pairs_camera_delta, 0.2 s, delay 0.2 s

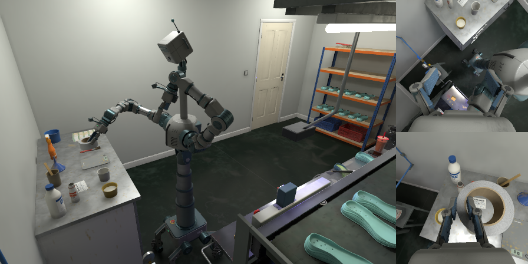R -712 65 1515, -48 84 -26, -77 -26 58, 21. L -201 -108 1265, -43 78 45, 23 -39 89, 96. Base. Camera 1972, 0 -90 -43

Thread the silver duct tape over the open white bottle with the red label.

R: position x=-24 y=+88 z=-48 rotation rx=-0.2 ry=+0.1 rz=+0.4 grip=-21 | L: position x=+0 y=+1 z=-1 rotation rx=+0.1 ry=+0.0 rz=+0.0 | base forward=+0 left=+0 turn_left=+0.0
